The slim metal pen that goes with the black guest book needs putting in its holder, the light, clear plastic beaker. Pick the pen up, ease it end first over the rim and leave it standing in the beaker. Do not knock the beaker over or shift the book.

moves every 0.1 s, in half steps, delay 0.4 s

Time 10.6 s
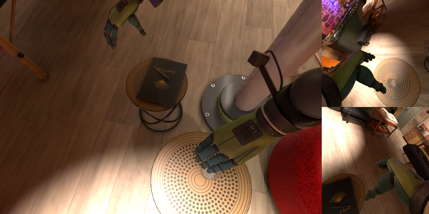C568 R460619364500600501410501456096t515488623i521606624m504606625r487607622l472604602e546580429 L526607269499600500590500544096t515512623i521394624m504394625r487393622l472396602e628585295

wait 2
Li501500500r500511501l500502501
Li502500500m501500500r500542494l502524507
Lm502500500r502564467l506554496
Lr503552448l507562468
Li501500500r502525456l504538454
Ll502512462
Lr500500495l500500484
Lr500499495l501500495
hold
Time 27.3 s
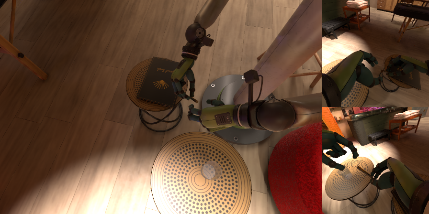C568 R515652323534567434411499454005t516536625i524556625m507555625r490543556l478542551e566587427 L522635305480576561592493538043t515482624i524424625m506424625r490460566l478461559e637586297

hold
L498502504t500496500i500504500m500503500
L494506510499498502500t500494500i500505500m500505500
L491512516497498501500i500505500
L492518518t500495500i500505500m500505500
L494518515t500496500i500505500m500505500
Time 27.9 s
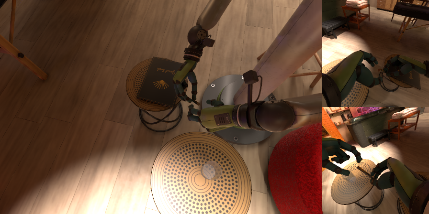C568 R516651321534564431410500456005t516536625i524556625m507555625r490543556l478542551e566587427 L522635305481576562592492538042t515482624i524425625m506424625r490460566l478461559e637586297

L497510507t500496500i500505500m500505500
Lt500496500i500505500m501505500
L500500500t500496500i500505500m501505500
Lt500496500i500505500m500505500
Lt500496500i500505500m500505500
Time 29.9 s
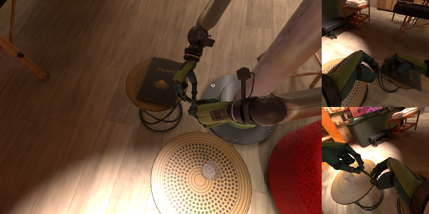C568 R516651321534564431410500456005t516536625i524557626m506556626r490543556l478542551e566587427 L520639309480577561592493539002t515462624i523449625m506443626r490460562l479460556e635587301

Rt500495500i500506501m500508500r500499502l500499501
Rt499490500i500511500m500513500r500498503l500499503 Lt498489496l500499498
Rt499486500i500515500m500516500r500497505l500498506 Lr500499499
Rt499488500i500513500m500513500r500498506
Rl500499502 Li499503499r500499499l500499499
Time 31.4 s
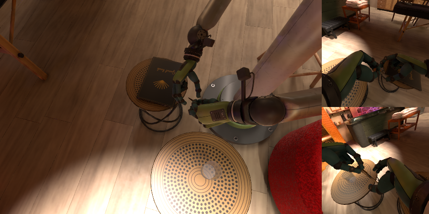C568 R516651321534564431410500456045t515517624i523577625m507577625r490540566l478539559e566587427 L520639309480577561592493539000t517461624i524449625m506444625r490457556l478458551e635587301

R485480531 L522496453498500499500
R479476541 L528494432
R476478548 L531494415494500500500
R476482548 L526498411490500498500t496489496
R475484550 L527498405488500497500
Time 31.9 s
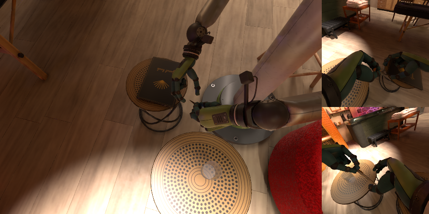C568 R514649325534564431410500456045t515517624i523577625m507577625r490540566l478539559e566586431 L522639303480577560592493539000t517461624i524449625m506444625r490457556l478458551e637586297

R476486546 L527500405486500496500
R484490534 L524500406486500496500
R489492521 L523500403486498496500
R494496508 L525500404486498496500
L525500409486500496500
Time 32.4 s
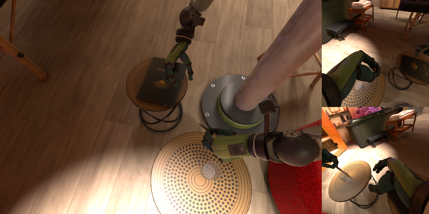C568 R508643338534564431410500456045t515517624i523577625m507577625r490540566l478539559e564583442 L530638278481583552592496540000t516461624i524449625m506444625r490457556l478458551e642581284

L524502412486500496500
L518508425488500497500
L512516455
L505518478496500498500
L502512494
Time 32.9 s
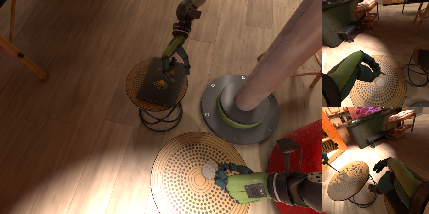C568 R506642341534564431410500456045t515517624i523577625m507577625r490540566l478539559e563583444 L536638252484590541591498541000t516461624i524449625m506444625r490457556l478458551e643575273

hold
Lt495489496i499501500m500509496
hold
L499504502
L498514504
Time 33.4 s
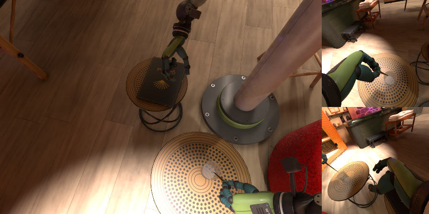C568 R506642341534564431410500456045t515517624i523577625m507577625r490540566l478539559e563583444 L538641245485591538591498541000t516461624i524449625m506444625r490457556l478458551e641575271

L500526506
L498544510498500499500
L496560514
L496564516498500499500
L498566514496500498500
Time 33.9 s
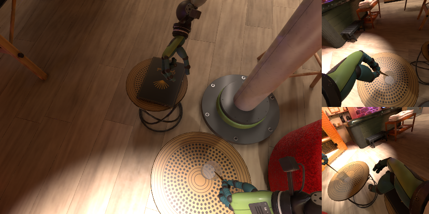C568 R506642341534564431410500456045t515517624i523577625m507577625r490540566l478539559e563583444 L538644246485591538591498541000t515462624i523449625m506444626r490457556l478458551e640575272

L498564514496500498500
L499556513
L498540510499500497500
L498524506
Lm499510494
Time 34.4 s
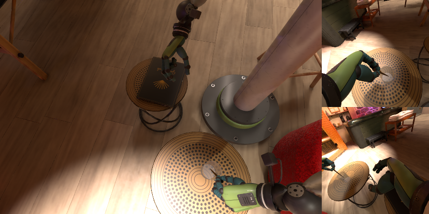C568 R506642341534564431410500456045t515517624i523577625m507577625r490540566l478539559e563583444 L537662250486592536591498541000t515462624i523449625m506444626r490457556l478458551e631579278

hold
L500500500
hold
Lt497492497m500507497
Lt499498499i500501500m500502499
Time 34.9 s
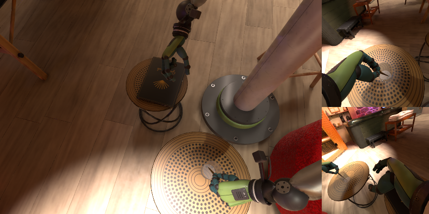C568 R506642341534564431410500456045t515517624i523577625m507577625r490540566l478539559e563583444 L537668251487592536591497541000t515462624i523449625m505444625r490457556l478458551e627579280

Lt500501500i500499500m500499500
Lt500502500i500498500m500499500
Lt500502500i500497500m500498500
Lt500502500i500497500m500498500
Lt500506500i500491500m500494500r500501502l500501501
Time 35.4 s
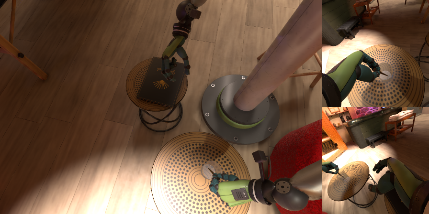C568 R506642341534564431410500456045t515517624i523577625m507577625r490540566l478539559e563583444 L537668251487592536591497541001t515463624i523449625m505443625r490457556l478458551e627579280

Lt500511500i500485500m501489500r500502503l500501502
Lt500516500i500483500m501484500r500502507l501502505
Lt500518500i501480500m501482500r500500505l501501503
Lt500514500i501485500r500501503l501502505
Lr500500502l501501504
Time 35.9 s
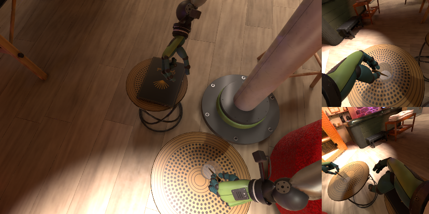C568 R506642341534564431410500456045t515517624i523577625m507577625r490540566l478539559e563583444 L537668251487592536591497541021t515471624i523437625m505434625r490458558l478459552e627579280

Li500496500r500500502
Lr500500502l500500502
Lr500500502
hold
Lr500501501
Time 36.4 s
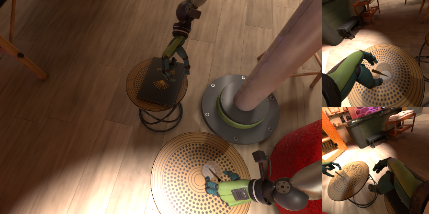C568 R506642341534564431410500456045t515517624i523577625m507577625r490540566l478539559e563583444 L537668251487592536591497541054t515488624i524419625m506418625r490459564l479461559e627579280

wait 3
L501498498
L502492496
L503480493
L503464488
L504452484
L503438488
L503432493
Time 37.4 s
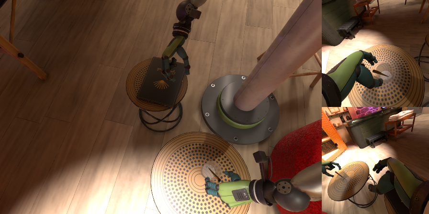C568 R506642341534564431410500456045t515517624i523577625m507577625r490540566l478539559e563583444 L537666250487592536591497541055t515488624i524418625m506418625r490460566l478461559e629579279

L502432496
L501438498
L498456499
L498474499
L500490500
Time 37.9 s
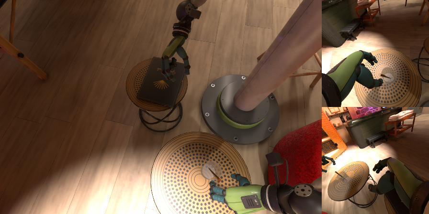C568 R506642341534564431410500456045t515517624i523577625m507577625r490540566l478539559e563583444 L538649248487593535591497541055t515488624i524418625m506418625r490460566l478461559e639576274

hold
hold
hold
hold
hold
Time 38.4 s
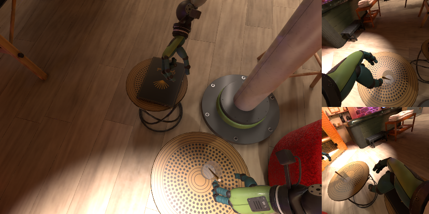C568 R506642341534564431410500456045t515517624i523577625m507577625r490540566l478539559e563583444 L538643248487593536591497540055t515488624i524418625m506418625r490460566l478461559e641575272

hold
hold
hold
hold
hold
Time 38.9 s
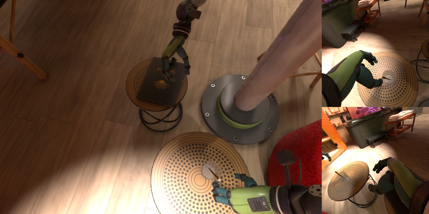C568 R506642341534564431410500456045t515517624i523577625m507577625r490540566l478539559e563583444 L538643248487592536591497540055t515488624i524418625m506418625r490460566l478461559e641575272

hold
hold
hold
hold
hold
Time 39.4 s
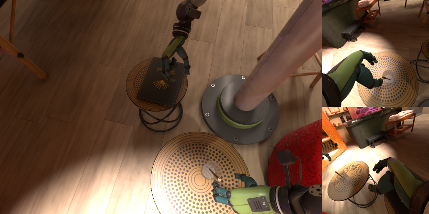C568 R506642341534564431410500456045t515517624i523577625m507577625r490540566l478539559e563583444 L538643248487592536591497540055t515488624i524418625m506418625r490460566l478461559e641575272

done
